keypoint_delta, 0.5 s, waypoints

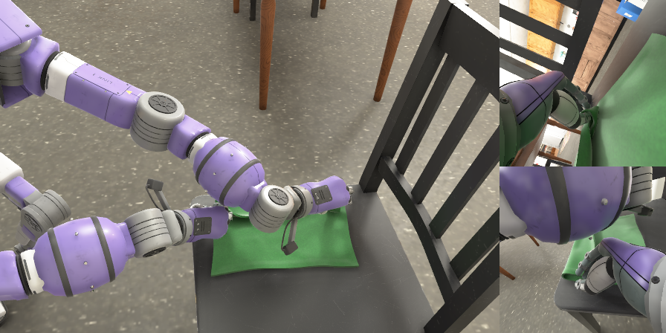R -70 733 601, -6 66 75, 100 8 2, 7, tips 15 36 124, 24 58 125, 7 58 125, -10 41 63. L 208 732 633, 29 74 61, -90 43 -9, 7, tips 15 -36 124, 24 -57 125, 6 -58 125, -10 -39 63. Camera 1221, 2 70 71, 100 -2 0

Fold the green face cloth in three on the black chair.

R500500501495499499505500499t500496500i500504500m500504500r500499503 L500500501495503499505498500t500504501i500495500m500496500r500499503
